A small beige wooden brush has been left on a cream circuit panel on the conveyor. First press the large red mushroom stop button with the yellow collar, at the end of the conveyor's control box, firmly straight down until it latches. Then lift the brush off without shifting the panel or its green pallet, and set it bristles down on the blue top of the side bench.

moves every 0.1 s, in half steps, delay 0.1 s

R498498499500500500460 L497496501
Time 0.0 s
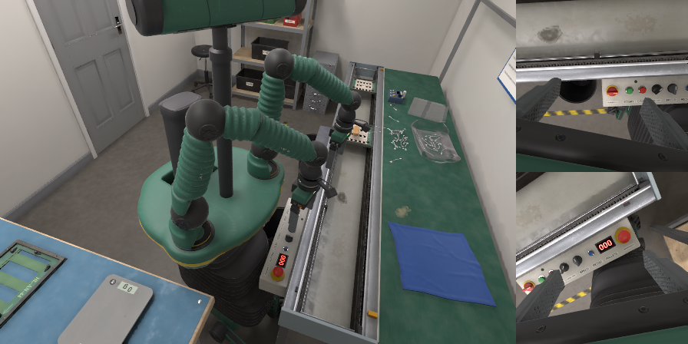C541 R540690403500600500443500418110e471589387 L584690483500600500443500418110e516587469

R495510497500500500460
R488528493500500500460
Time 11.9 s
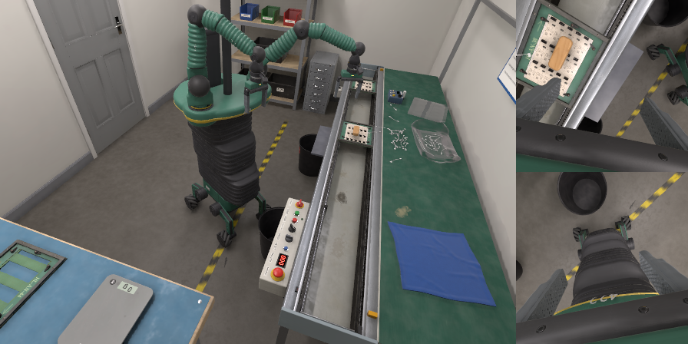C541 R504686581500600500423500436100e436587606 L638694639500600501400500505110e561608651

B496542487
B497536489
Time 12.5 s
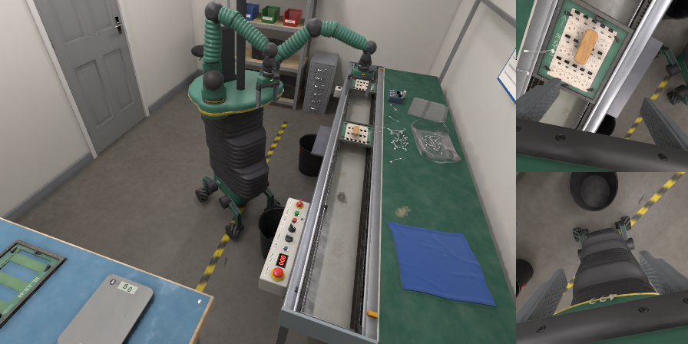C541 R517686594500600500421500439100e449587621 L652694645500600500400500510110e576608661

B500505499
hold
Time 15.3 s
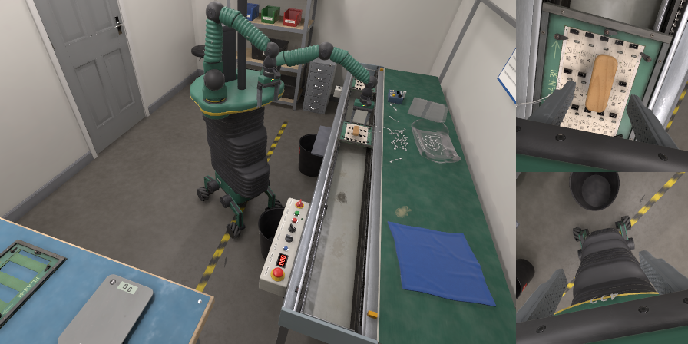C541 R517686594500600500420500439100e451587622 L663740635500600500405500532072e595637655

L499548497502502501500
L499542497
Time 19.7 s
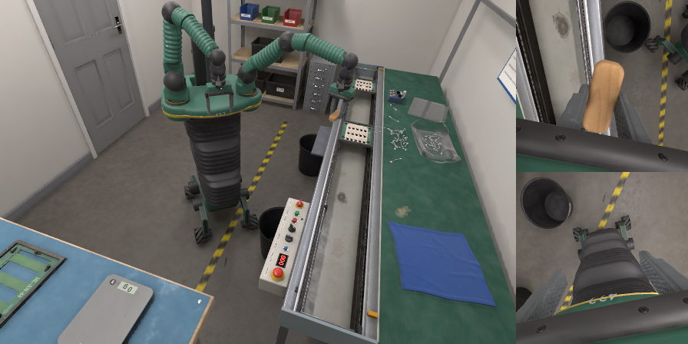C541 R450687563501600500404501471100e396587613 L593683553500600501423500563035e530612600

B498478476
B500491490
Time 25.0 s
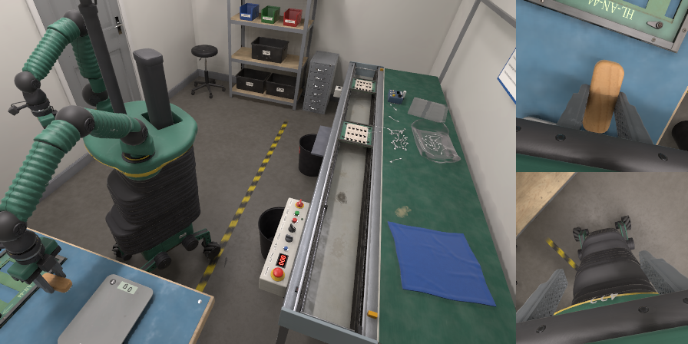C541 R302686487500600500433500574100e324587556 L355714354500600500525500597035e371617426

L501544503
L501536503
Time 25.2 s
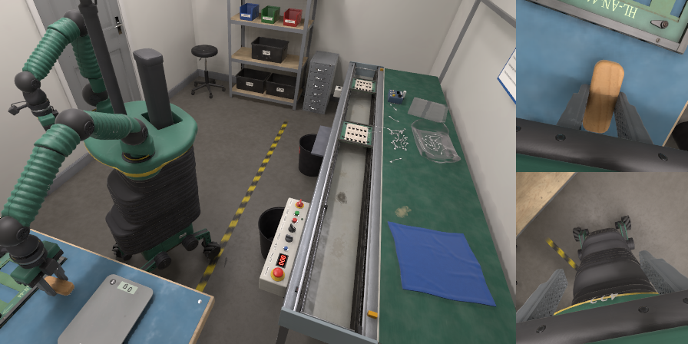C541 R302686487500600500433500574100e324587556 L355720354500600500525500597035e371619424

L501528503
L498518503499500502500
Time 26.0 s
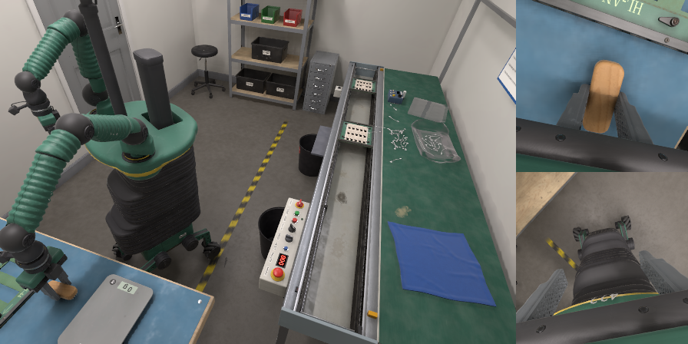C541 R302686488500600500433500574100e324587556 L355724354500600500525500597037e371621423

hold
hold
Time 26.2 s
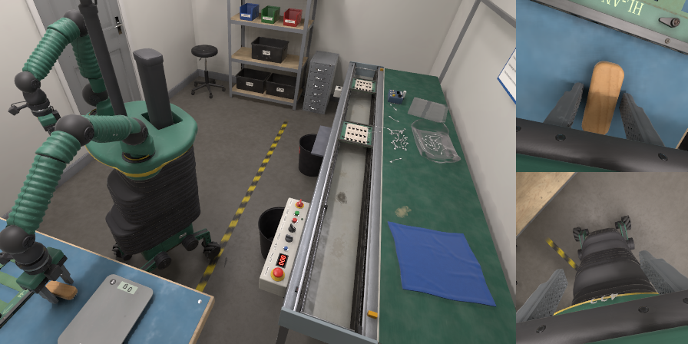C541 R302686487500600500433500574100e324587556 L355725354500600501525499597066e371622422

hold
hold
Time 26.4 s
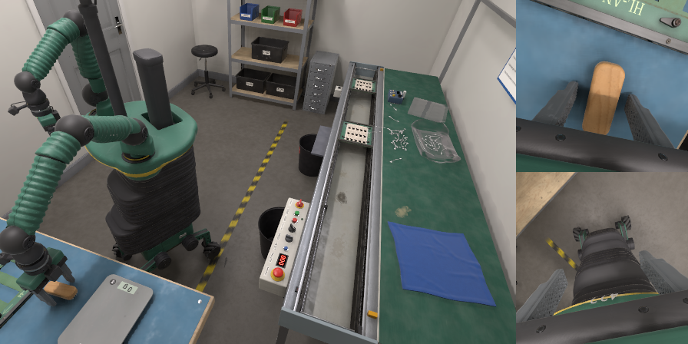C541 R302686487500600500433500574100e324587556 L355725354500600501525500597066e371622423

L501484503
L500464504
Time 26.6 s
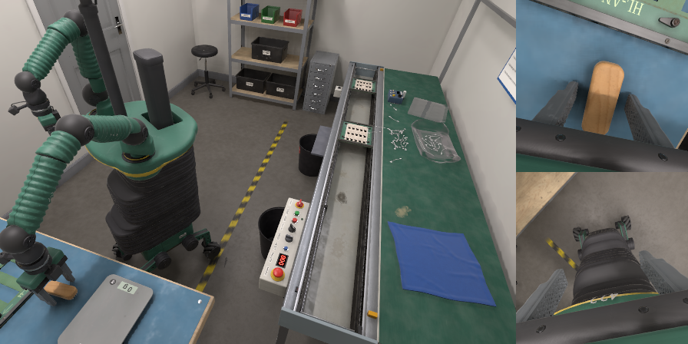C541 R302686487500600500433500574100e324587556 L355724354500600500525500597066e371621423

L500438504
L499414506
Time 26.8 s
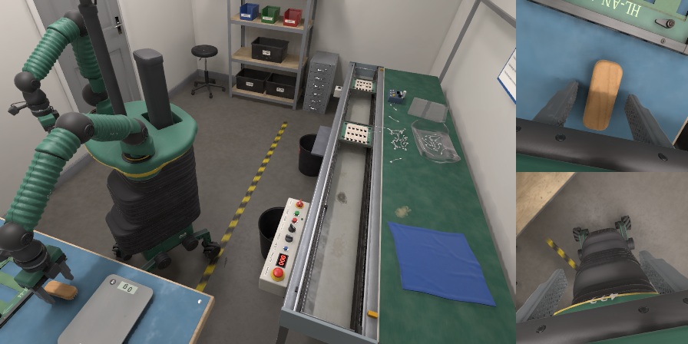C541 R302686487500600500433500574100e324587556 L355718354500600500525500597066e371619425

L499400506
L503398504
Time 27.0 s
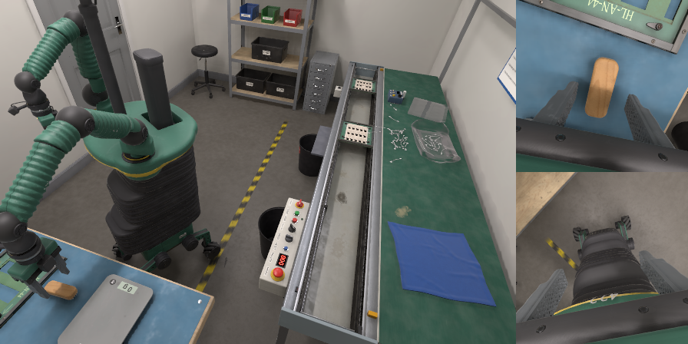C541 R302686487500600500433500574100e324587556 L355708354500600500525500597066e372615427

L503412502500500500500
L503434502
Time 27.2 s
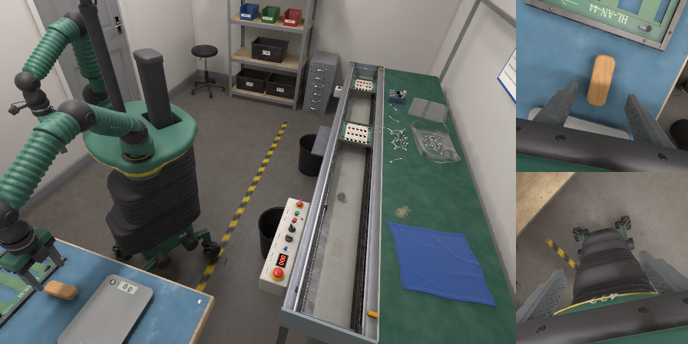C541 R302686487500600500433500574100e324587556 L355699354500600500525500597066e372612429

L503458504
hold
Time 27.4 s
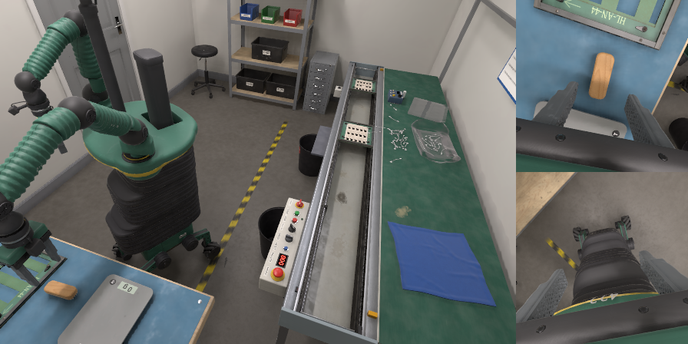C541 R302686487500600500433500574100e324587556 L356694355500600500525500597066e372611430

hold
hold
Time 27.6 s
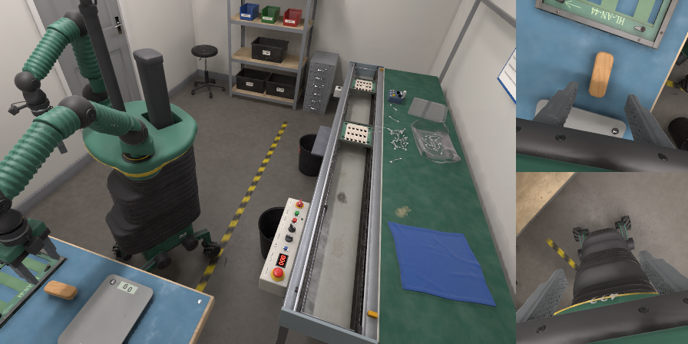C541 R302686487500600500433500574100e324587556 L356694355500600500525500597066e372612430

hold
L501496503
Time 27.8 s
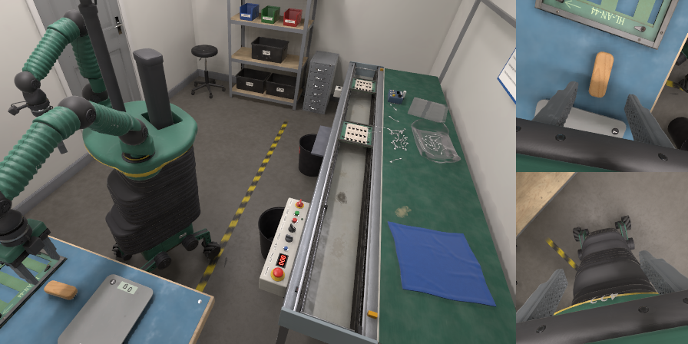C541 R302686487500600500433500574100e324587556 L356694354500600500525500597066e372612430

hold
hold
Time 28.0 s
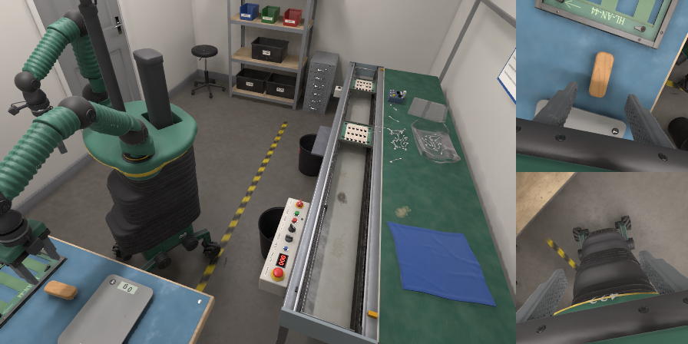C541 R302686487500600500433500574100e324587556 L356694354500600500525500597066e372612430

hold
hold
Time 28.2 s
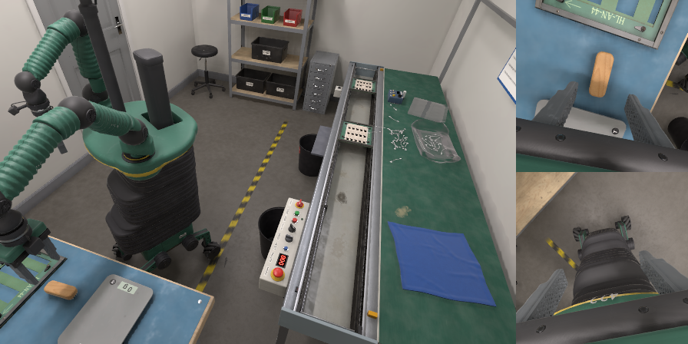C541 R302686487500600500433500574100e324587556 L356694354500600500525500597066e372612430

hold
hold
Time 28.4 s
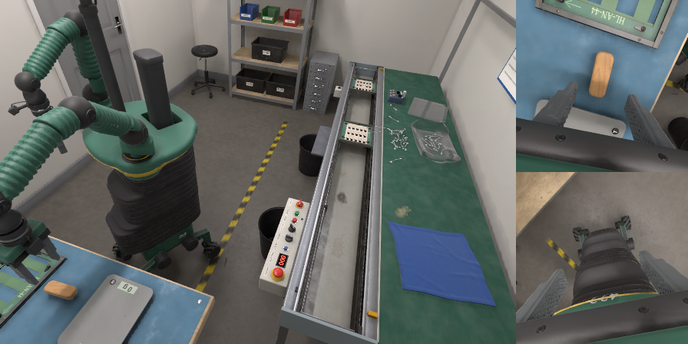C541 R302686487500600500433500574100e324587556 L356694354500600500525500597066e372612430

done
